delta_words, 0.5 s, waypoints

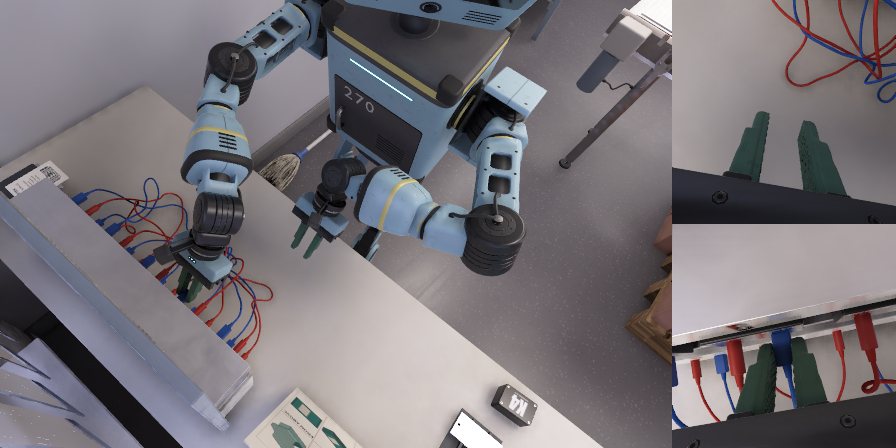R -173 833 298, -32 87 -39, -78 -1 63, 15. L 54 862 427, -32 86 -39, -78 0 63, 27. Base. Camera 1008, 13 86 50, 99 -15 0

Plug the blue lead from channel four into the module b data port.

R right 0 tipaway 0 open 12 L near 1 B500500500
